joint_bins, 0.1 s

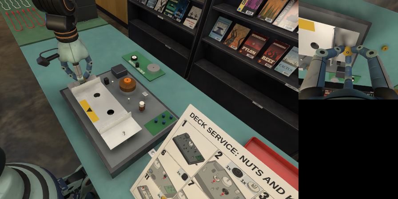R joints -32 -3 126 -8 48 -32, 279 178 909, 0 0 -100, 35 94 0, 19, tips 0 -19 146, 14 9 146, -15 9 146. Torso joints 155. Base. Camera 138 -286 1295, 49 45 -75, 72 -69 6

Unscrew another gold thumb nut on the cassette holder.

128 128 128 128 128 94 7 128 128 128 128 128 128 128 128 128 128 128 128 128
